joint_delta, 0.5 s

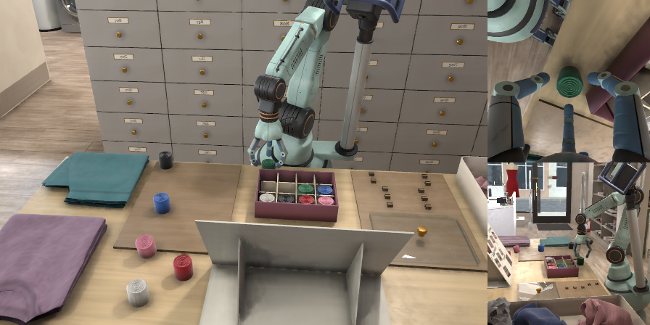R joints 26 -30 142 7 56 -29, 185 -80 57, 0 0 -100, 100 0 0, 68, tips 0 -42 146, 36 21 147, -36 21 147. Torso joints 81. Base. Camera 1454 -8 822, -85 -10 -52, -11 99 -1

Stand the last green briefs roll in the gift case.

R496510514501475501499t500500500i500500500m500500500
